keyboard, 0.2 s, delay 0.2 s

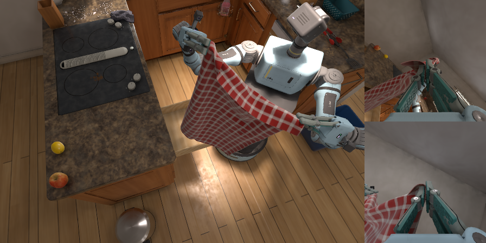R 73 439 467, 32 -46 -83, -90 -41 -12, 2. L 379 564 279, -96 -24 17, 29 -87 39, 2. Camera 1970, 0 90 44, 100 0 0

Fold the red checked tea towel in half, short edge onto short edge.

R> a8 r4 k1 e2 x2 L> a19 f19 w5 i4 l2 x2
